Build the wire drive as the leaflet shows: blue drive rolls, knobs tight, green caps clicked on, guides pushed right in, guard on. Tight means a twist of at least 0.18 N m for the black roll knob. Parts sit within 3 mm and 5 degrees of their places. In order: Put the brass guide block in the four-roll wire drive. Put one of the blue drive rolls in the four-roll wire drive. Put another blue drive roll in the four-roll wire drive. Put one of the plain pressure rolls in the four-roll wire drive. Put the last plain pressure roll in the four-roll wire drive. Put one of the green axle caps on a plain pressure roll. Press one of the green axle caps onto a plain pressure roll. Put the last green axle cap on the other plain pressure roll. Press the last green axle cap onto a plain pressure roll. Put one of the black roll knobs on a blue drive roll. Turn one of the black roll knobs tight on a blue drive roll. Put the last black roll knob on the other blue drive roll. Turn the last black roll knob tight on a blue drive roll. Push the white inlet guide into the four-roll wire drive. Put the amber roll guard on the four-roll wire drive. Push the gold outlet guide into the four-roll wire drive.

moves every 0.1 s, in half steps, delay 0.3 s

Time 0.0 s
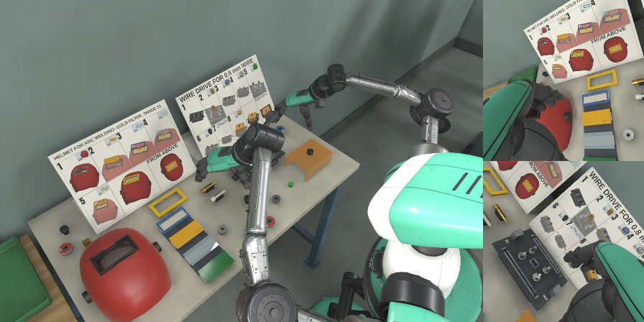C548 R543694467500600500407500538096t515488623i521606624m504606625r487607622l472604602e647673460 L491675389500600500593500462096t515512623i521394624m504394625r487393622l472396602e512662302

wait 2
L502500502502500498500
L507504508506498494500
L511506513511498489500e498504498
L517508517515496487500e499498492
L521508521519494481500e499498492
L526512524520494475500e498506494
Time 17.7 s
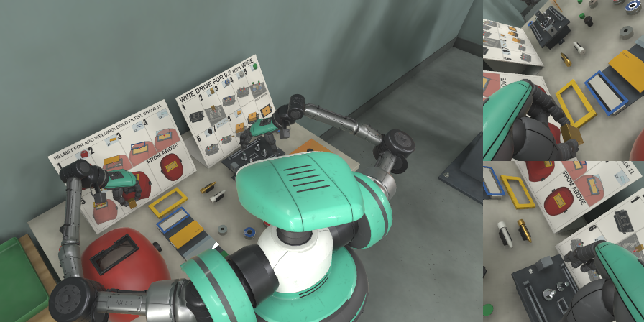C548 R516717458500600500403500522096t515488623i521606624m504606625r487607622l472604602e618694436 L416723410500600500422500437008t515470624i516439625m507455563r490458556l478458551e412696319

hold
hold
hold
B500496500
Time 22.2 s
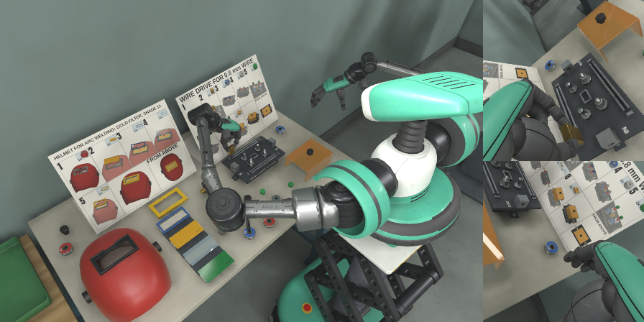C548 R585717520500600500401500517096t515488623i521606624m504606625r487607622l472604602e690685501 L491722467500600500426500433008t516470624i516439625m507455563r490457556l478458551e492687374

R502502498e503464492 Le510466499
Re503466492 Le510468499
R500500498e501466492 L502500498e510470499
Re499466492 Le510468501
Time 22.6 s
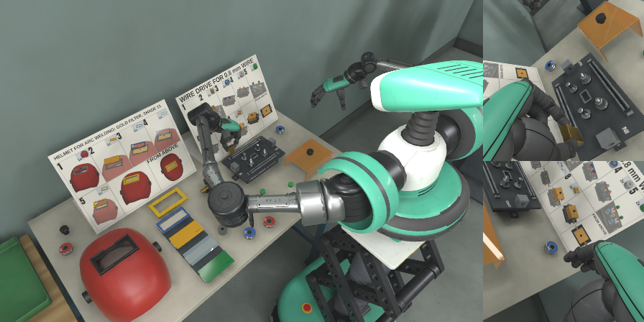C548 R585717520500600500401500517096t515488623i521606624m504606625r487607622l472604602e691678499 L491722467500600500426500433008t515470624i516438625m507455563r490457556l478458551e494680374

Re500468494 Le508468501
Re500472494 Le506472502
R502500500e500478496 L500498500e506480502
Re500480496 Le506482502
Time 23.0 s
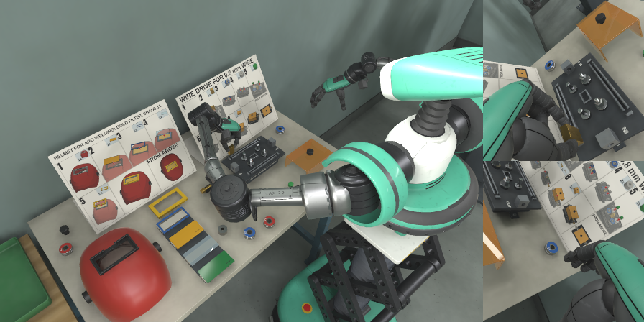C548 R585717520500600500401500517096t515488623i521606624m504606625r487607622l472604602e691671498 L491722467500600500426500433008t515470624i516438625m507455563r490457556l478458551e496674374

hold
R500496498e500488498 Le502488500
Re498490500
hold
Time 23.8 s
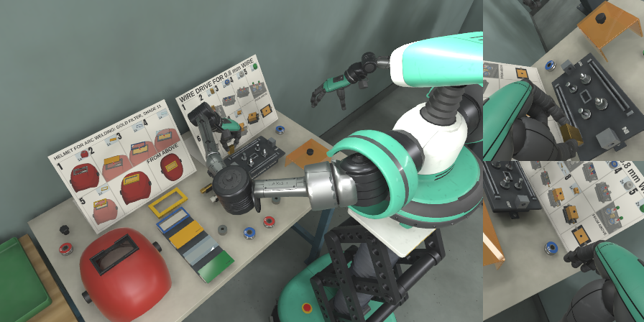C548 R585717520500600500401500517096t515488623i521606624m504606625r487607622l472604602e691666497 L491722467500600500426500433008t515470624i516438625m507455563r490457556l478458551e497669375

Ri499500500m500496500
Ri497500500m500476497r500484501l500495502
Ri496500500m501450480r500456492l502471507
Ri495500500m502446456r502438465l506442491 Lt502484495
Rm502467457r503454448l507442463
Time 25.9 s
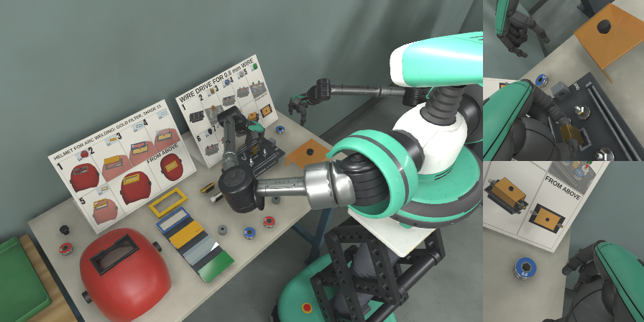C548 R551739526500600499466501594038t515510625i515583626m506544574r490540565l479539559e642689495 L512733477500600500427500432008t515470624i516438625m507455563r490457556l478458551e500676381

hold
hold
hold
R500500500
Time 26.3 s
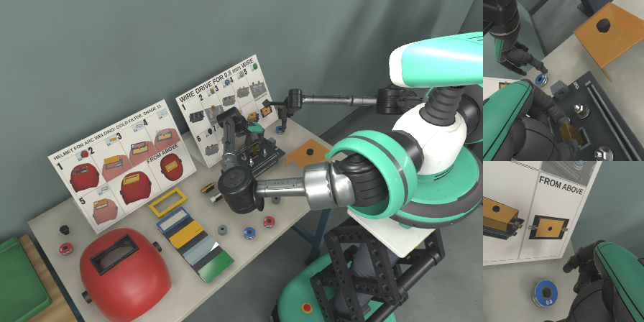C548 R542744527500600499494501600047t515505624i515589626m506544574r490540566l478539560e629690490 L512733477500600500427500432008t515470624i516438625m507455563r490457556l478458551e500676381

hold
hold
L500500498
hold
hold
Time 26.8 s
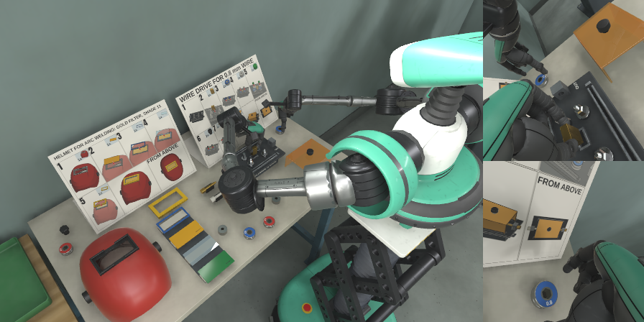C548 R542744527500600500494500600047t515505624i515589626m506544574r490540566l478539560e629690490 L512733477500600500427500432008t515470624i516438625m507455563r490457556l478458551e500676381

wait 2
L502502500504498502500
L502506498508496503500
L502508498
L500508498
L500510500
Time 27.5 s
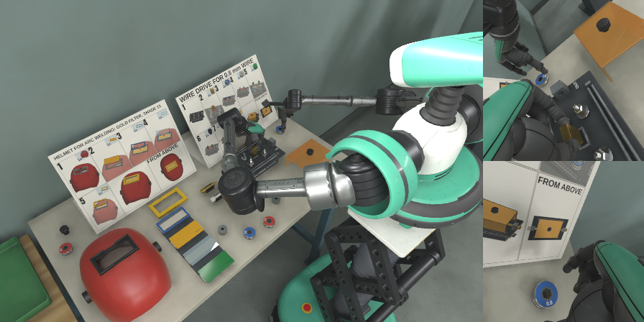C548 R542744527500600500494500600047t515505624i515589626m506544574r490540566l478539560e629690490 L512734477499600502428501431008t515470624i516438625m507455563r490457556l478458551e500677379

L500510500e498496504
L500510500
L500508500
hold
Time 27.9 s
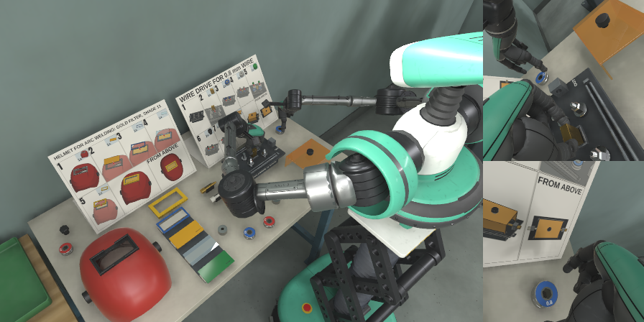C548 R542744527500600500494500600047t515505624i515589626m506544574r490540566l478539560e629690490 L512736477499600503428502431008t515470624i516438625m507455563r490457556l478458551e500677379

hold
hold
R498512504t500505500i500497500 Lt501489497i501510497
R497524508t500511500i500492500 Lt500497499i500502499
R497534510t500513500i500489500 L500496500t500501500i500499500
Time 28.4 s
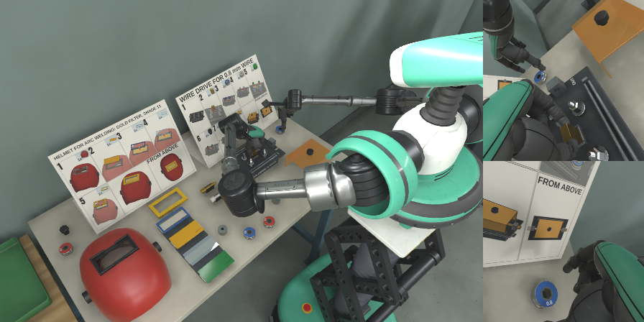C548 R542744527500600500494500600047t515505624i515589626m506544574r490540566l478539560e629690490 L512738477499600504428502431008t515470624i516438625m507455563r490457556l478458551e500677379

R497538508t500511500i500489500 L500492500t500502500i500499500
R498534504t500509500i500488500 L500476498t500502500i500499500
R502526500t500508500i500494500 L500460498t500502500i500498500
R502514498502500500500t500496500i500494500 L502448498t500506500i500493500m500500502r500501502l500501501
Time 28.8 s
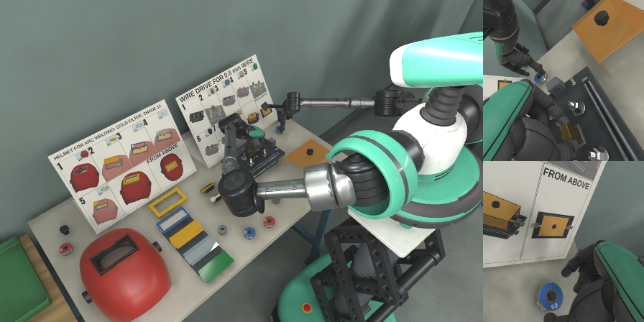C548 R541750529500600500494500600029t515517624i515578626m506544574r490540566l478539560e627691488 L512737477499600503428502431011t515472624i515436626m507455563r490457556l478458551e500677379

Rt500500499i500495499r500500499 L502448498t500511500i500488500m500503504r500502504l501503503
Rt500507498i501489497m500500497r500500497l501501498 L502466498t500509500m500502507r500501503l501502505
Rt501511498i501490497 Lm500501507r500501506
R498498500t500506499i500495499m500500497r500500497l501500497 Lm500499506
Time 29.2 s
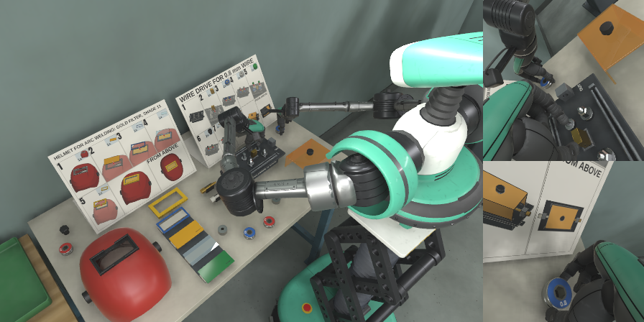C548 R541754529500600500494500600024t515518624i515571626m506544574r490540566l478539560e626692487 L512728477499600504428502431020t515478624i515429626m507456565r490458558l478460552e499674377

Rm500500497r500500497l500500498 L500500500m500499504r500501505l500500502
R500492500m500500497r500500497l500500498 L500500494t500502500i500498500r500500502
R500464496m500500497r500500497l500500498 L500506466500502500500t500507500i500493500m500500502r500500502l500500502
R497430490t500507500i501493499m500500497r500500497l500501498 L497514430498504500500t500512500i500488500
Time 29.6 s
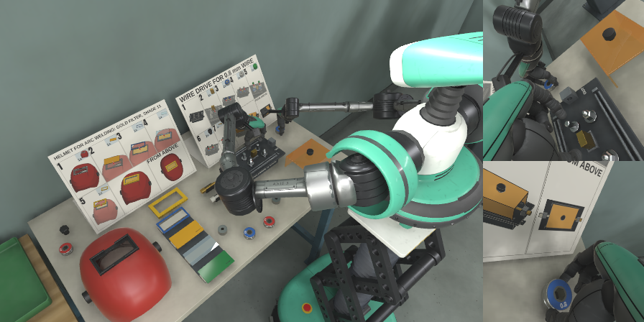C548 R541754529500600500494500600023t515519624i515570625m506544570r490540562l479539557e626692487 L512726477499600504428502431028t515483624i515424626m507457573r490460564l478461556e499673377

R486406465i501492499m500500497l500501498e499476516 L495520396498506500500i500490500l501500502
R476404435500502500500t501509499i502490498m500500497r500501498l500501498e482476507 L494524380498508500500
R462426404500504500500t501511498i501489498m500500497l500501498e463486488 L494526374498510498500
R454456387t501513497i501488497m500501498r499501498l500501498e448498471 L494528372498510498500t500501500
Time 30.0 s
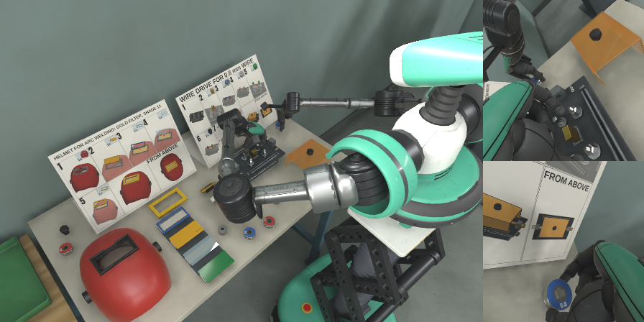C548 R540743526500600500494500600022t515519624i515570625m506544566r490540559l479540554e627690489 L512729465498600503426501432043t515493624i515413626m507457574r490460566l478461558e498672366

R450476379498504498500t501514497i501486496m500501498e439504458 L494528374498510498500
R450478379498504500500t501515497i502484496r500501499e437502452 L494528374498510498500
R452480379500506500500e435492450 L496528374496508498500
R456484385500504500500i503485496r500502499l500500499e437472460 L496526374496508498500
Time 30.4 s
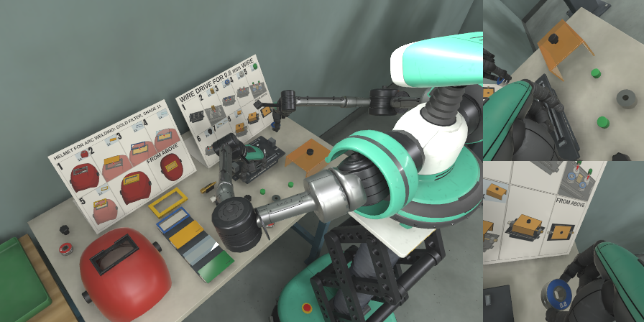C548 R532732505500600500496500600022t515520624i514570625m506545563r490541557l478542552e618688485 L510734439499600502422501437047t515496624i515411626m507457575r490460566l479461559e500666345

R466502414e452468475 L496526378498508498500
R481518451498502500500e471478486 L494524384498508498500
R493520480e487492493 L496522406498508498500
L498514434
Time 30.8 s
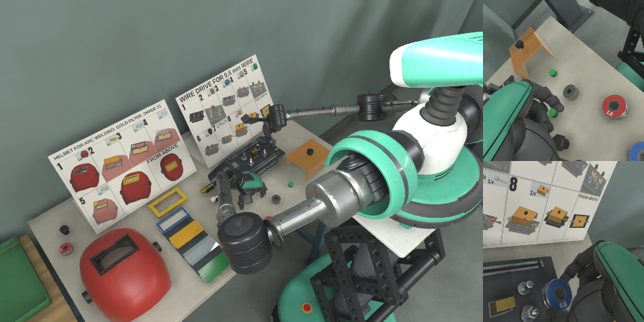C548 R523730483500600501499499600022t515520624i515569625m506545563r490543556l478542551e606685477 L509740413499600501419500442047t515496624i515411626m507457575r490460566l479461559e505654330

L498506466498502500500
L499502488
hold
L500500500
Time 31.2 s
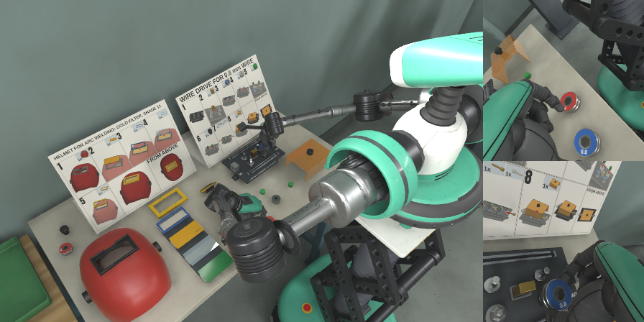C548 R522732480500600500500500600022t515520624i516569625m506545563r490543556l478542551e605684476 L508743399500600501417500445047t515496624i515411626m507457575r490460566l479461559e508647324

hold
R504498504500502500500
R507500508e501492508
R504504506500502500500e499490508
R500508502e496490506
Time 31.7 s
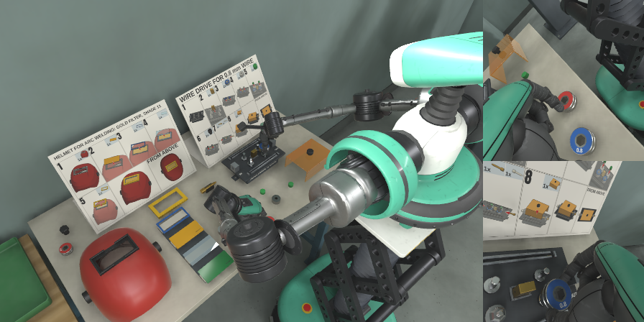C548 R522732480500600500500500600022t515520624i516569625m506545563r490543556l478542551e605684476 L508743399500600500417500445047t515496624i515411626m507457575r490460566l479461559e508647324

R500510500e496492502
R500510500e498492502
R500508500e498490504
R502510500e496494502
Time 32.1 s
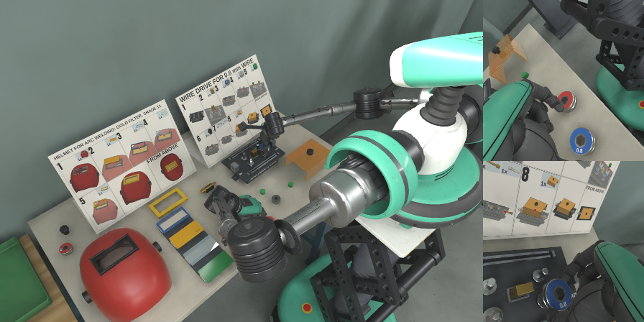C548 R522734481500600500501500600022t515520624i516569625m506545563r490543556l478542551e605682477 L508743399500600500417500445047t515496624i515411626m507457575r490460566l479461559e508648324

R502508500e498498502
R502510500
R500510500
R500510500
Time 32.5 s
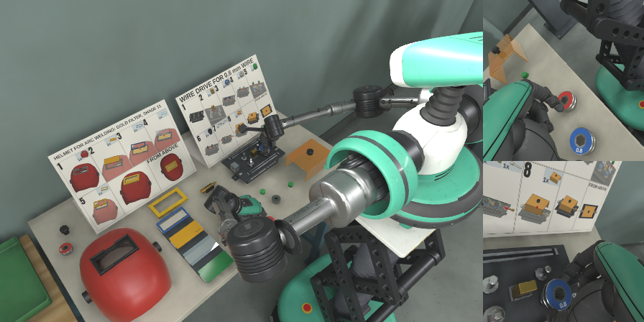C548 R522736481500600500502500600022t515520624i516569625m506545563r490543556l478542551e604680478 L508743399500600500417500445047t515496624i515411626m507457575r490460566l479461559e508647324

R500510500
R500510500t502516497i501486497
R500510500
R502508500
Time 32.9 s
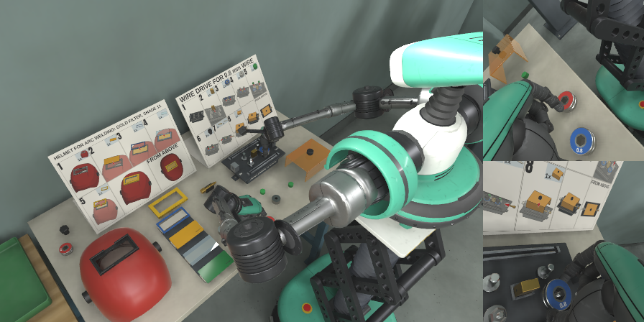C548 R522739481500600500501500600022t515520624i516569625m506545563r490543556l478542551e604681477 L508743399500600500417500445047t515496624i515411626m507457575r490460566l479461559e508648324

R502506500
R500498500
hold
hold
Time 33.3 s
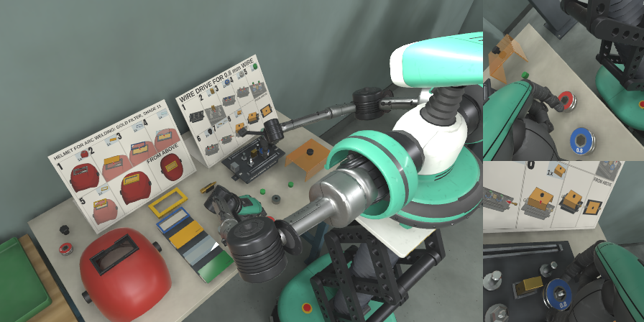C548 R522740481500600500501500600022t515520624i515569625m506545563r490543556l478542551e604682477 L508743399500600500417500445047t515496624i515411626m507457575r490460566l479461559e508648324

hold
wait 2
R502500502t500509498i501492498 L498512500t500494500i500504500
R502498502t500501500i500499500 L496526502t500488500i500510500
Rt500499500i500501500 L496538502t500488500i500511500
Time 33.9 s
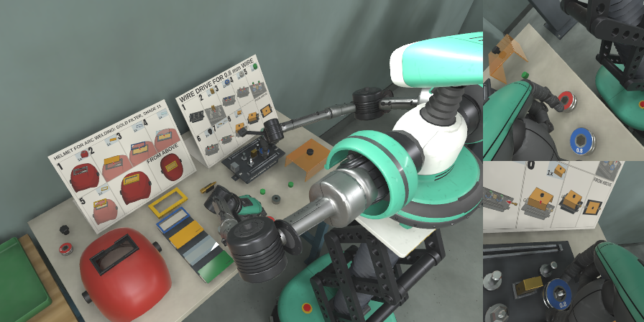C548 R522740481500600500501500600022t515520624i515570625m506545563r490543556l478542551e604682477 L508743399500600500417500445047t515496624i515411626m507457575r490460566l479461559e508648324

R500492500t500499500i500502500 L496542502t500489500i500511500
R500476500t500499500i500502500e497482508 L500538500500502500500t500491500i500512500
R500460500t500498500i500503500e495468516 L500530500t500492500i500505500
R500450500t500493500i500509500m500499504r500499502l500499501e495466518 L500516500t500498500i500505500
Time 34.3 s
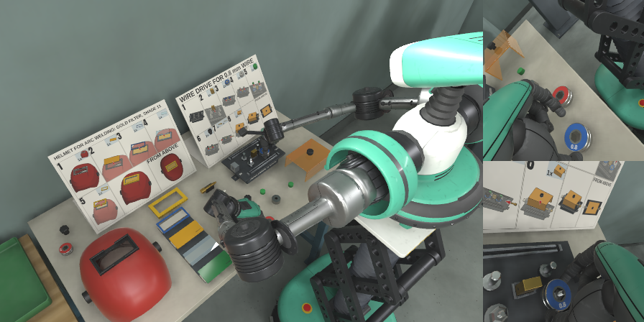C548 R522739481500600500501500600025t515518624i514571625m506545563r490543556l478542551e604682477 L507750399500600500417500445028t515483624i515423626m507457575r490460566l479461559e507652326

R502450500t500489500i500513500m500498507r500498506l501498505e495468516 Li500505499
R502466500t500493500m500498507r500499504l501499504e497476510 Lt501493499i501512498m500500497r500500498l500500498
R500486502m500500506r500497504l500500504 Lt502486497i502516496r500500497
Rm500501505r500498504l500499504 Lt502485497i502516496m500500497l501500497
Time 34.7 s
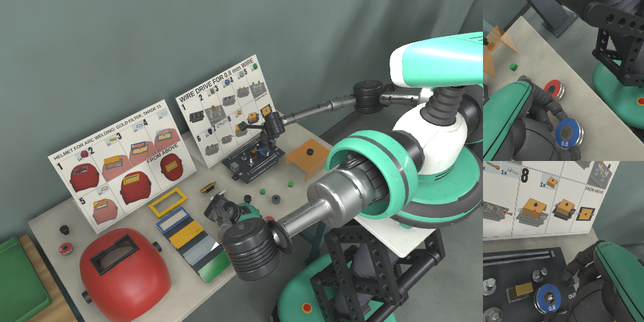C548 R522730481500600500501500600035t515512624i514580626m506544566r490542558l478540552e604676480 L507754399500600500416500445022t514480624i515428626m507457575r490460566l479461559e506654328

Rl501499504 Lt501483496i502517496m500500497r500500497
R504498502 L500494502m500500497r500500497l501499498
R529492514r500500502 L501468510500498500500m500500497r500500497l500500498
R560486532l500500501 L500440526m500500497r500500497l500500498
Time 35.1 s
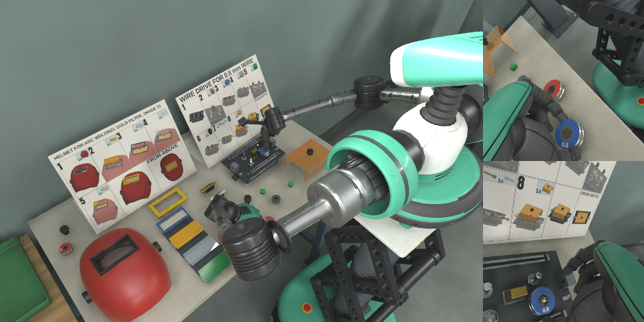C548 R522729481500600500501500600041t515508624i514585625m506544573r490539564l478539558e604674481 L507754399500600500416500445021t515479624i515430625m507456571r490460563l479461556e506654328

R587480546r500501501 L502436564500494500500
R600476554e587494568 L505450600500490500500m500500497r500499497l500499498
R602474555e594488564 L504462622500488500500
R596476552500502498500e592488552 L500464626500488500500m500500497l500499498
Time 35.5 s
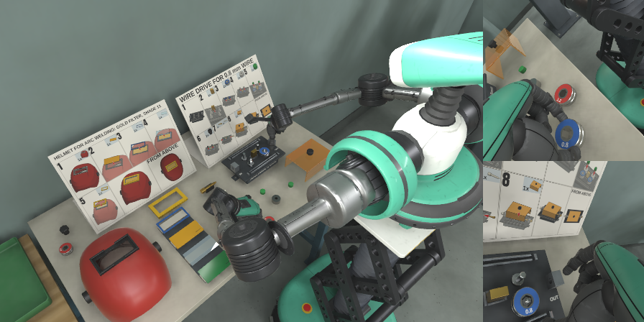C548 R532726486499600500501500600041t515508624i514585625m506544574r490540566l479539560e613675489 L507746405500600500417500444021t515479624i515430626m507456567r490460560l479461554e506652327

R579480541e577490537 L500464624500490500500m500499498r499499498
R556486528 L502464622500490502500
R531492514 L502464622502488502500
R512496505 L504464624502488502500r500498499l500499499
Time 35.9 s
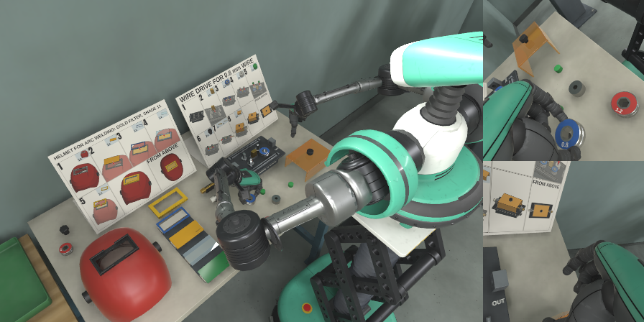C548 R552721496499600500502500600041t515508624i514585625m506544574r490540566l479539560e631673500 L508738430501600499422500437021t515479624i515430626m507456564r490459557l479459552e501663340

L502466620502490500500e488524597
L501470612502490500500
L501492582500492502500
L503512550
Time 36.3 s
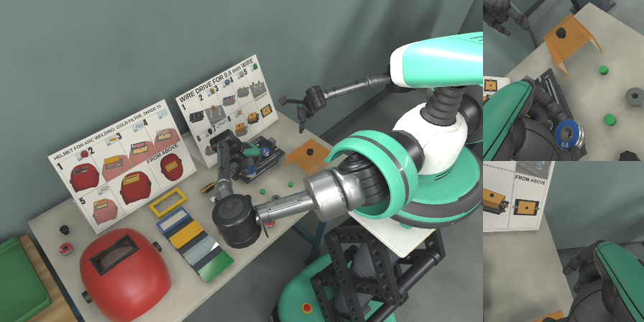C548 R556720498500600500502500600041t515508624i514585625m506544574r490540566l479539560e635672502 L508731455500600500427500432021t515479624i515430626m507455563r490457556l478458551e498671359

L501516520
hold
L500500498
hold
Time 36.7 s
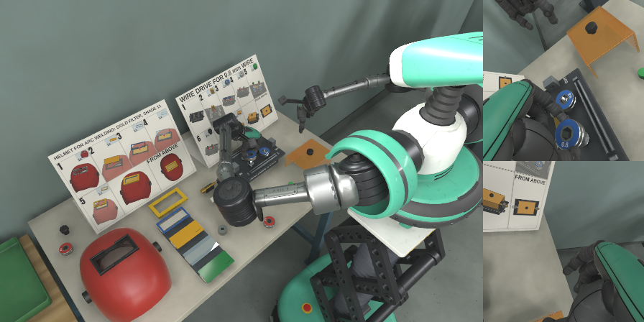C548 R556720498500600500502500600041t515508624i514585625m506544574r490540566l479539560e635672502 L509731467500600499429499429021t515479624i515430626m507455563r490457556l478458550e498674370

L500500500
L500502500500498500500
L500506500
L500508500
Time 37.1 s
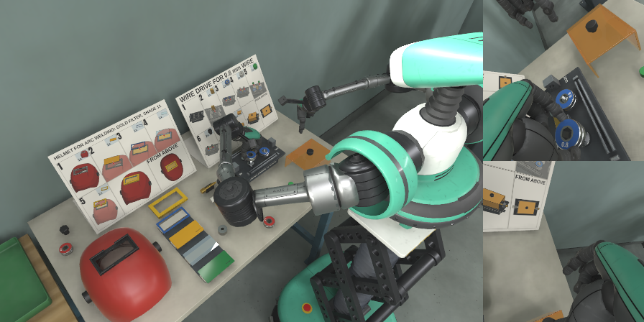C548 R556720498500600500502500600041t515508624i514585625m506544574r490540566l479539560e635672502 L509732467500600500429499429021t515479624i515430626m507455563r490457556l478458550e498674370

L500510500
L500510500
L502510500
L502510500
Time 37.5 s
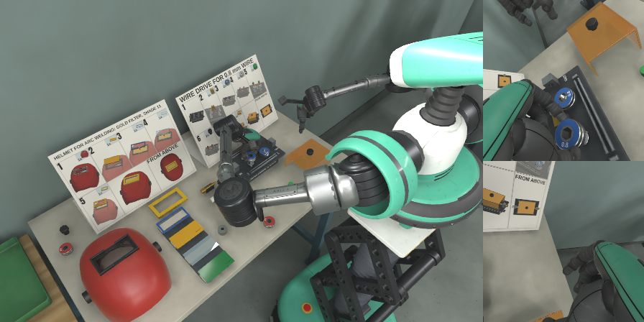C548 R556720498500600500502500600041t515508624i514585625m506544574r490540566l479539560e635672502 L509733467500600500430500429021t515479624i515430626m507455563r490457556l478458550e498675370

L500510500
L500510500
L500510500
L500512498
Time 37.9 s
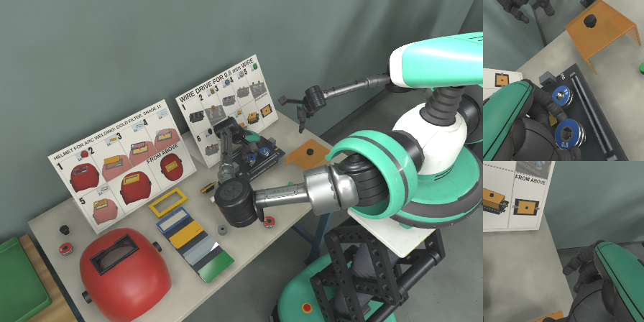C548 R556720498500600500502500600041t515508624i514585625m506544574r490540566l479539560e635672502 L509736467500600500430500429021t515479624i515430626m507455563r490457556l478458550e499675370

L500512498
L500510498
L500510500
hold
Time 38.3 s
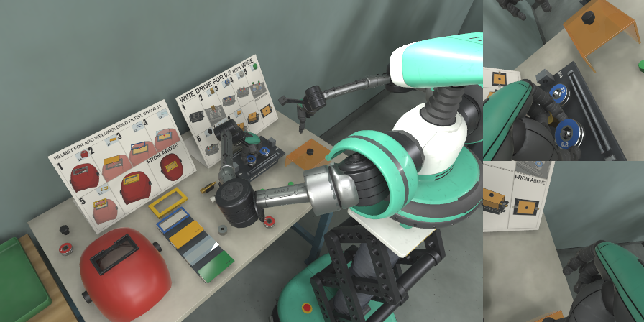C548 R556720498500600500502500600041t515508624i514585625m506544574r490540566l479539560e635672502 L509738467500600500430500429021t515479624i515430626m507455563r490457556l478458550e499676371

hold
L500500498
hold
R498502494500498500500 Lt500488498i502514497
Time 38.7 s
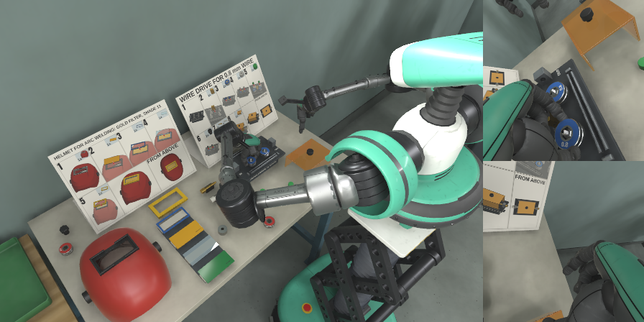C548 R556720498500600500502500600041t515508624i514585625m506544574r490540566l479539560e635672502 L509739467500600500430500429021t514479624i515430626m507455563r490457556l478458550e499677371

R488512467500486500500 L498498498t500496499i501505499
R478524433500472500500 L498496498t500501500i500499500
R465534402500458500500 L496494498t500501500i500499500
R458538387500452500500e459514479 L498490498500498500500t500502500i500499500
R454542377500448502500e450514473 L496470494t500503500i500499500
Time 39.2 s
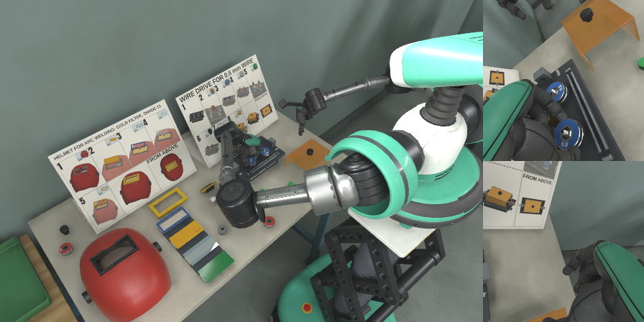C548 R553723492500600500493500600041t515508624i514585625m506544574r490540566l479539560e633674501 L509739467500600500430500429022t514479624i515428626m507455563r490457556l478458550e499677371

R454542379500448502500e450514469 L493448484500494500500t500506500i500495499m500500502r500501501l500501501
R456544379500448500500e449518463 L479438455500482500500t500511500i500489499m500501506r500501502l500501503
R456542379500448500500e449518461 L465442426500470500500t501509500m500502507r500502506
R458542379498448502500e451518457 L458452409500466500500t501505500m499501507r500501504l501501506
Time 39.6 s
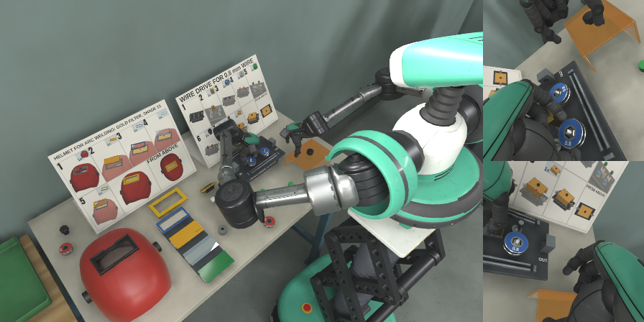C548 R544732469500600501459500591041t515508624i514585625m506544574r490540566l479539560e623677495 L508734466500600500431500427027t514483624i515425626m507455564r490457556l478459551e498675368

R460540384498450502500e455516457 L460458410500466500500m499500505r500501507l501501504
R466530408498460502500e463510462 L467464430500472500500r500501505l500500502
R476522433498470502500 L477476451500480498500m500499502r500501503l500500502
R486512467 L488488477500490498500r500500502
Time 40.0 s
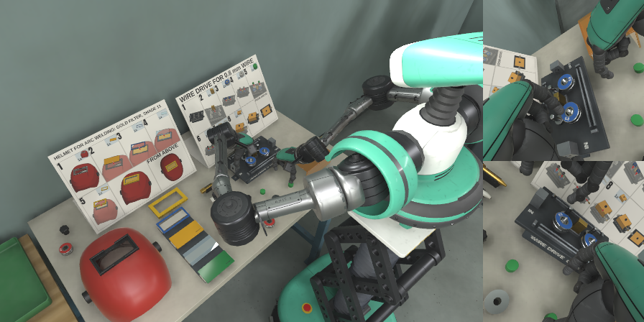C548 R535741445501600501429500570041t515508624i514585625m506544574r490540566l479539560e613680486 L500723450499600500449500414040t515491624i515415625m506457572r490459562l478460556e498665348

R495506490500494500500 Lr500500501
Ll501500501
hold
Rt500502500i501498500
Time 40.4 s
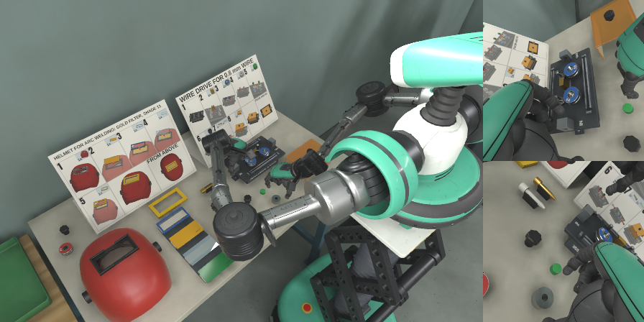C548 R532744436500600500420500560041t515508624i514585625m506544574r490540566l479539560e609682482 L497720443500600500458500409040t515491624i515415625m506456574r490460566l478460558e500660341

R498510500t500508500i501492500 Ll500501501
R496524500498500502500t500511500i501488500
R496536500t500511500i500488500
R498538500t500509500i500488500
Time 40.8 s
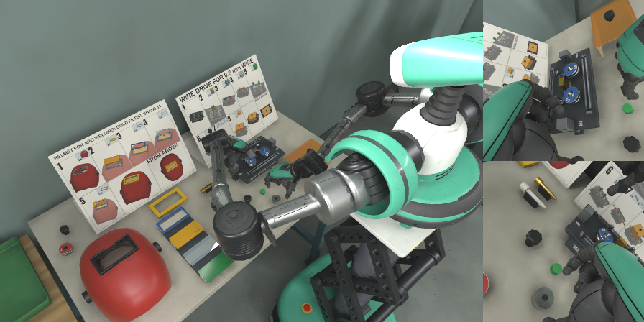C548 R532745436500600501420500560037t515511624i515583626m506544574r490540566l479539560e609682482 L497720443500600500457500410040t515491624i515415625m506456574r490460566l479461559e500660341

R500536500t500509500i500495500
R500528500t500508500i500494500
R500514500t500501499i500496499
Rt500504498i501490498m500500498r500500499l500500498
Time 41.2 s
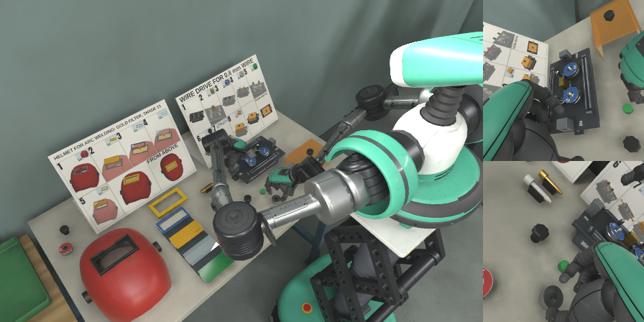C548 R531752436500600500420500560017t515524625i515568626m506544574r490540566l479539560e610685480 L497720443500600500457500410040t515491624i515415625m506456574r490460566l479461560e500660341

Rt500506498i501489497m500500497r500500497
Rt501510498i501489498m500500497l501500497
Rt501512498m500500497r500500497
Rt501513497i501489497m500500497r500500497l501501497
